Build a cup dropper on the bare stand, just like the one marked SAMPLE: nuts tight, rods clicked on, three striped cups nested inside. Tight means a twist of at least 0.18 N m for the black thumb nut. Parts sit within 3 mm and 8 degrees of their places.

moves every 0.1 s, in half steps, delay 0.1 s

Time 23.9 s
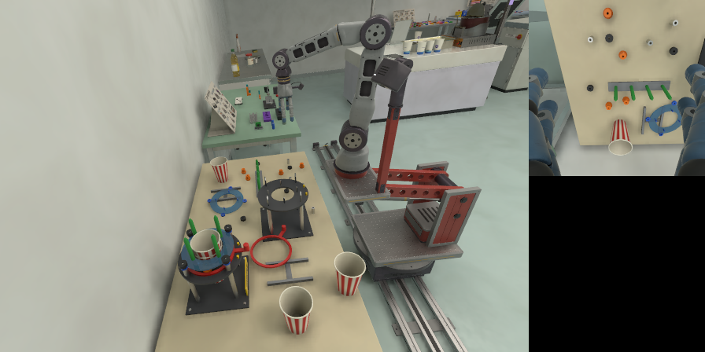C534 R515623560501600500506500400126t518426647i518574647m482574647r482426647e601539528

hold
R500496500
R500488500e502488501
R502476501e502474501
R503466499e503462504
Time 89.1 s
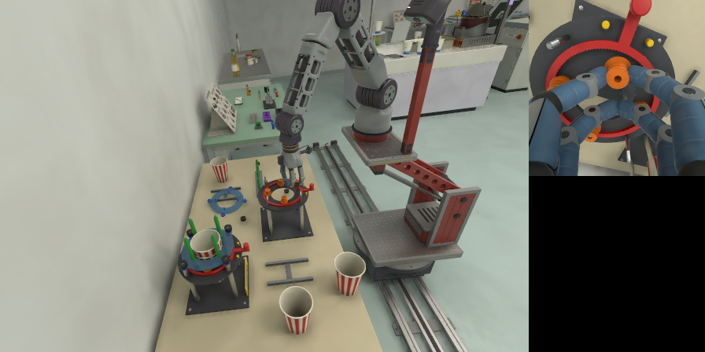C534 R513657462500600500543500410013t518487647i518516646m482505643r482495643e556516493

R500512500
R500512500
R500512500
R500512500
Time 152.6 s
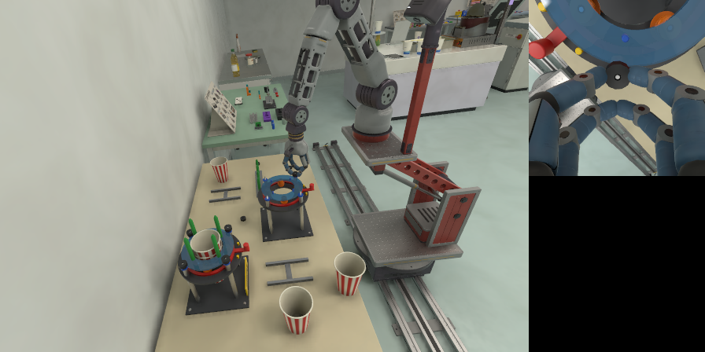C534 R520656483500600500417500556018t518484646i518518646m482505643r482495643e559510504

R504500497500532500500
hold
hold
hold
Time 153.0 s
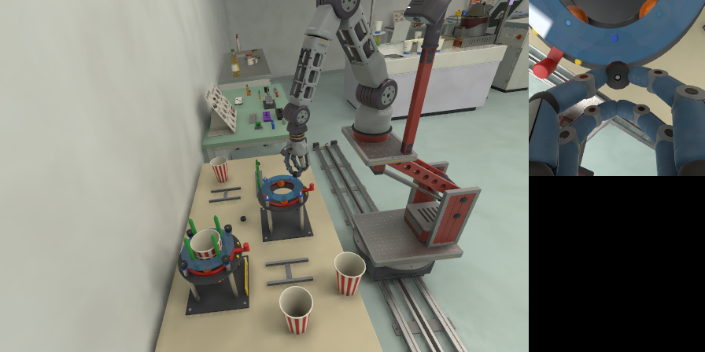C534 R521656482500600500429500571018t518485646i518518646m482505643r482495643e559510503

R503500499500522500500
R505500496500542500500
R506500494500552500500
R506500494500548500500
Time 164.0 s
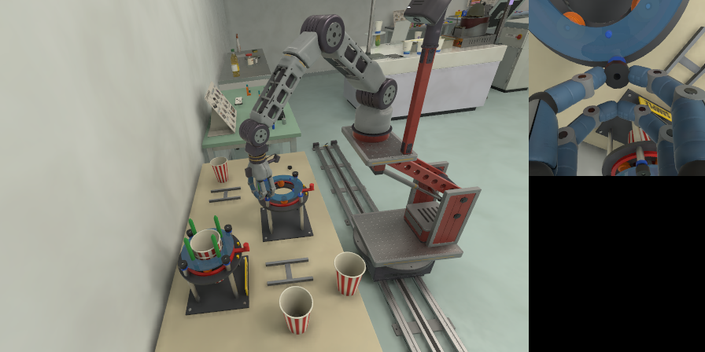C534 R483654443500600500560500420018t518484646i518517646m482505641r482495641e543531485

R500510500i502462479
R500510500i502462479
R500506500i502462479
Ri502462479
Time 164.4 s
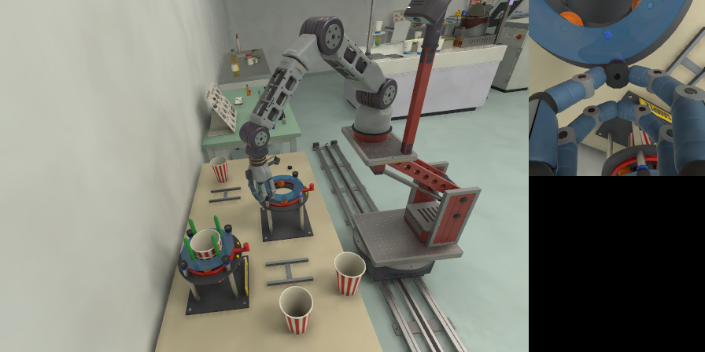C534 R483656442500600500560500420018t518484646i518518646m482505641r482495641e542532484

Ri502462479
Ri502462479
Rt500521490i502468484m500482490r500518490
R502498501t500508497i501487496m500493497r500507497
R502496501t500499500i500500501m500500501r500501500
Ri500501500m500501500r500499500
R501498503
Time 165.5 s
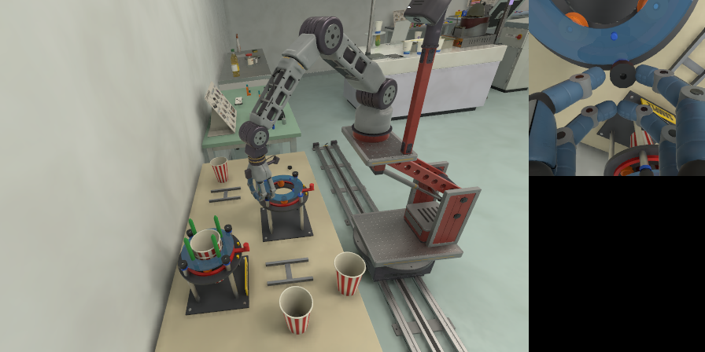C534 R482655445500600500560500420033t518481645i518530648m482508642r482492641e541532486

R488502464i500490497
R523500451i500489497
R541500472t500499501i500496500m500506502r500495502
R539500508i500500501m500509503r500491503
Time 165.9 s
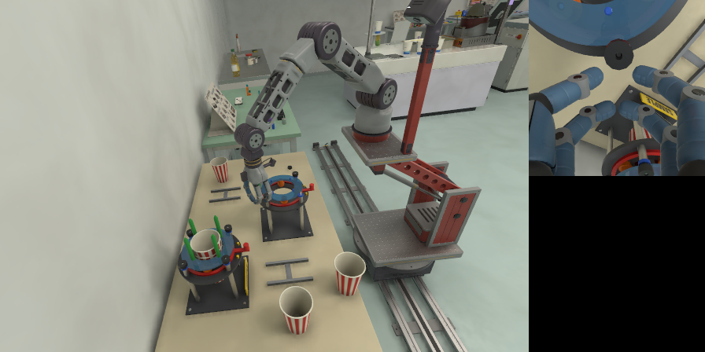C534 R482655437500600500560500420025t518480645i518521645m482509642r482491642e542534482

R539500529m500509503r500491503
R543502533
R514504540t502509498
R477500549t501508498
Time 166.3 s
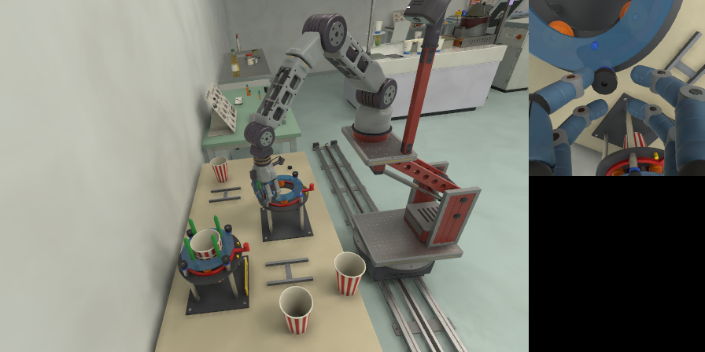C534 R489655443500600500560500420030t518476647i518521646m482518645r482482645e545529485

R459500528t500502499m500501501r500499501
R463500493t500499500m500502501r500498501
R461500471
R455500466
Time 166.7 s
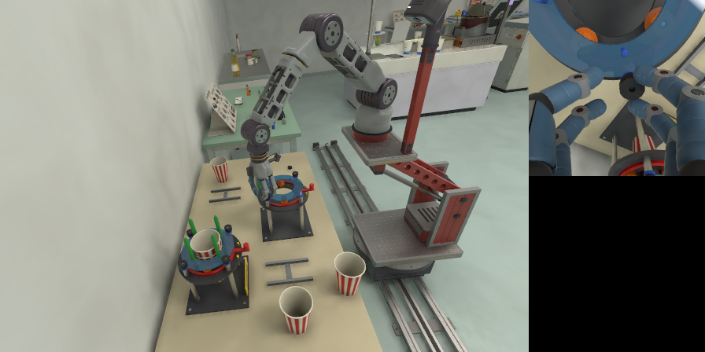C534 R483655446501600500560499420035t519479646i518530648m482520646r482480646e541532486

R486502460i500489498
R523500451i500489498
R542498473i500497499m500501500
R539500508r500499500
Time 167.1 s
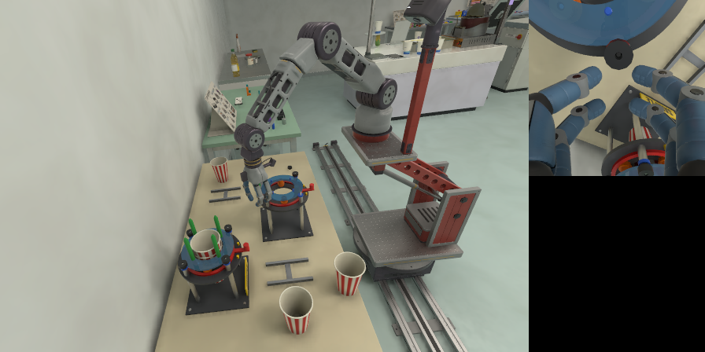C534 R482655437500600500560500420026t519479646i518520646m482520646r482480646e542534482

R539500529i500502500
R542502532
R514502540t501509498
R477500549t500508498
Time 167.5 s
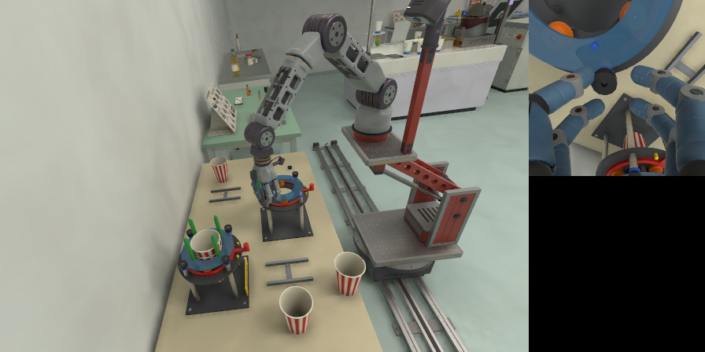C534 R489655443500600500560500420030t519476647i518522646m482521646r482479646e545529485

R459500528t500502500m500501501
R461500492t500499501
R461500471
R457500467i500494500
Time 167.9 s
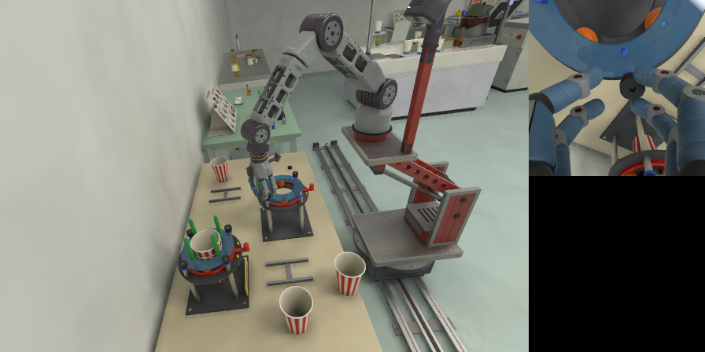C534 R483655446501600500560499420036t519479647i518530647m482522647r482479646e541532486

R486502460i500488499
R523500451i500488499
R541500472i500496499
R540500506i500501500
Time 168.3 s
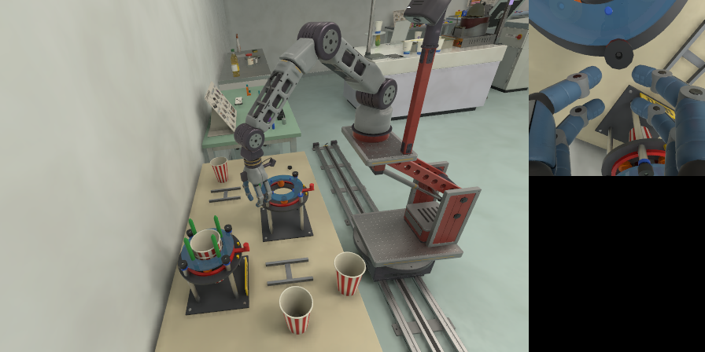C534 R482655437500600500560500420026t519478647i518520647m482522647r482479646e542534482

R539500529i500502500
R543502533i500502500
R514502540t501509498
R477500546t500508498
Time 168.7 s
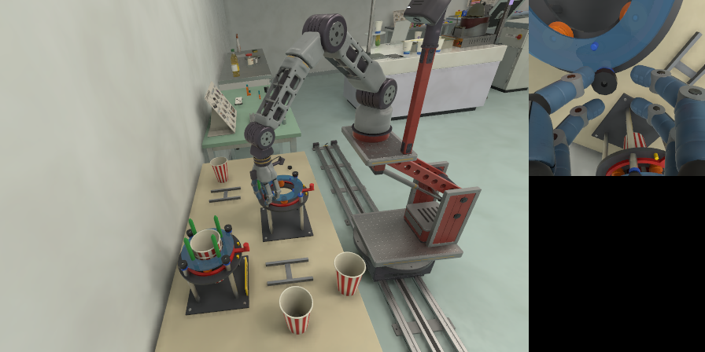C534 R489655443500600500560500420030t519476647i518522647m482522647r482479646e545529485

R459500528t500501499
R460500494t500499500
R460500473
R457498467i500494499
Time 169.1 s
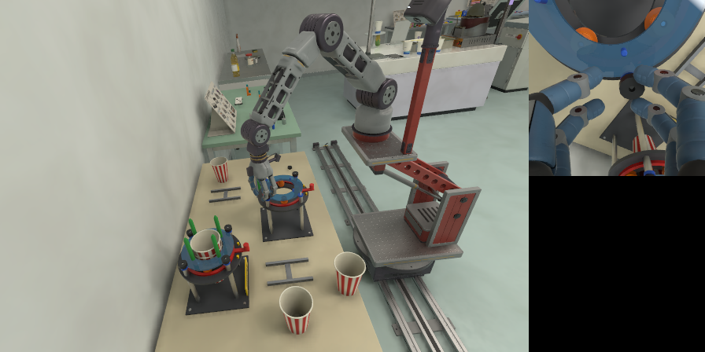C534 R482655446501600500560499420036t519479646i518531648m482522647r482479646e541532486

R488500459i500488498
R523500451i500488497
R541500472i500496499
R539500508i500501500
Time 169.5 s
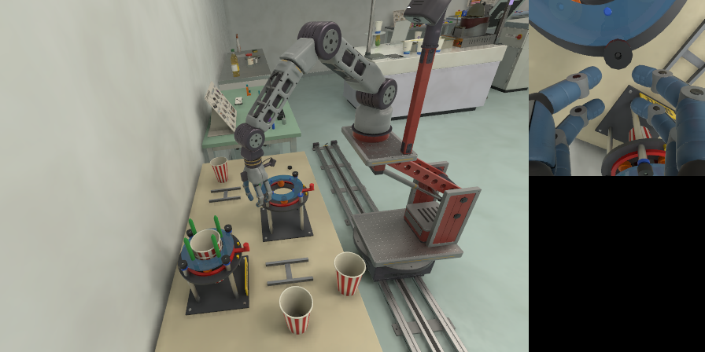C534 R482655437500600500560500420026t519478646i518520646m482522647r482479646e542534482

R539500529
R542502532
R514502540t501509498
R478500547t501508498
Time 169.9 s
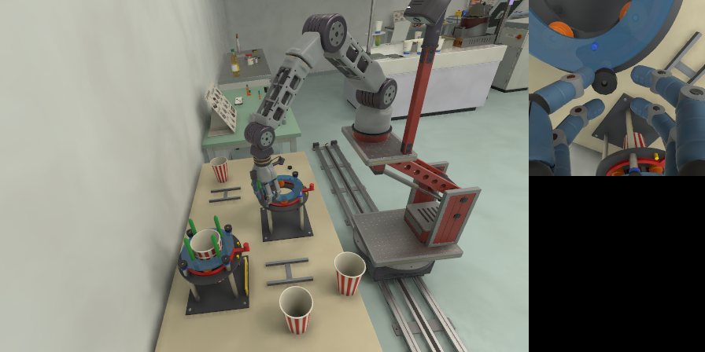C534 R489655443500600500560500420030t518476647i518522646m482522647r482479646e545529485

R459500528t500502500
R460500494t500499501
R460500473
R457500467t500499500
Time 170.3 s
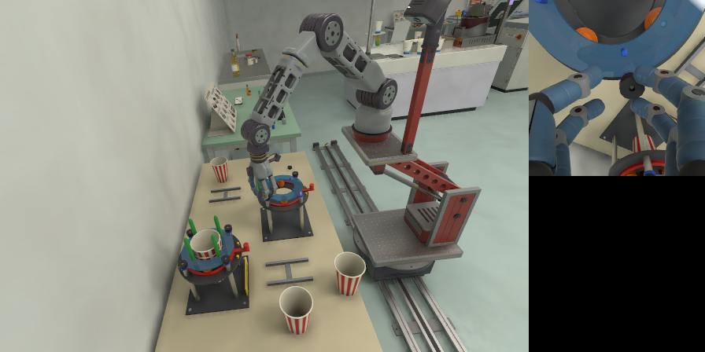C534 R483655446501600500560499420036t519479647i518531648m482522647r482479646e541532486

R487502458i500488499
R523500451i500488499
R541500472i500496500
R539500508i500500499
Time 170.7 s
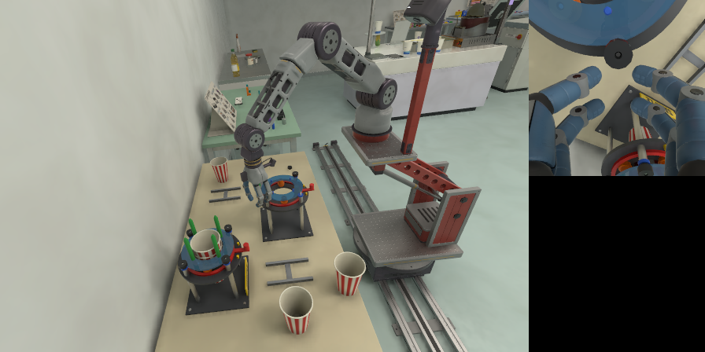C534 R482655438500600500560500420026t519478647i518520647m482522647r482479646e542534482

R539500529i500502500
R542500532
R514502540t501509498
R478500547t500508498
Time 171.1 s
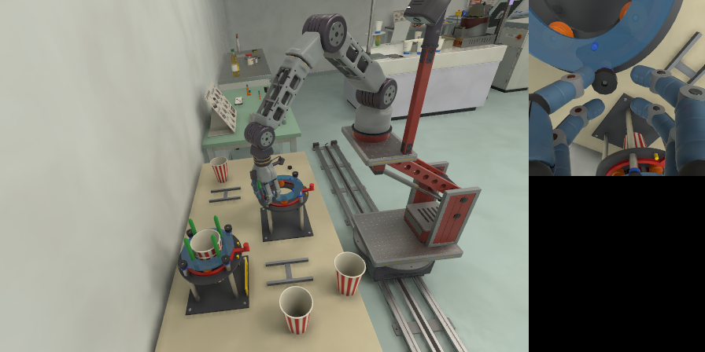C534 R489655443500600500560500420030t519476647i518521647m482522647r482479646e545529485

R459500528t500502500
R460500494t500499501
R460500473
R457500467t500499500i500494499
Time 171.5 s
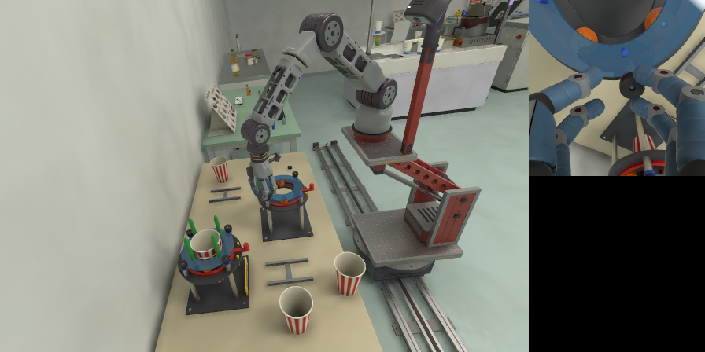C534 R483655446501600500560499420036t519479647i518531648m482522647r482479646e541532486

R487502458i500488498
R523500451i500488498
R541498472i500496499
R539500508i500501500
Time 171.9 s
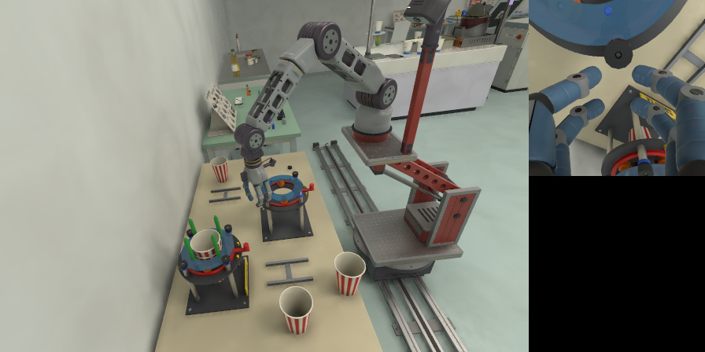C534 R482655438500600500560500420026t519478647i518520647m482522647r482479646e542534482

R539500529i500502500
R542502532
R514502540t501509498
R478500547t501508498
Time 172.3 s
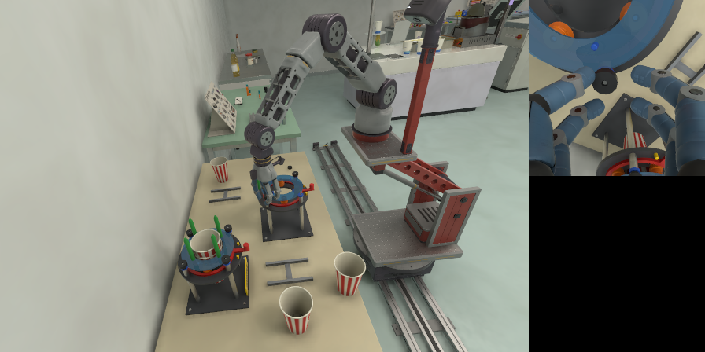C534 R489655443500600500560500420030t518476647i518522647m482522647r482479646e545529485

R459500528t500502500
R461500492t500499500
R461500471
R453500469
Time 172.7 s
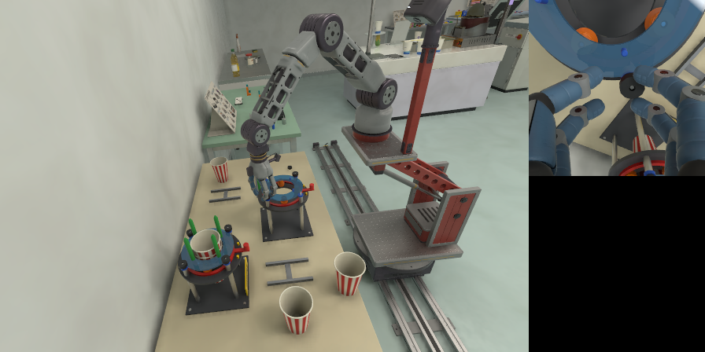C534 R483655446501600500560499420035t519479646i518530648m482522647r482479646e541532486

R469502483i500489498
Ri500488498
Ri500495499
Ri500499500
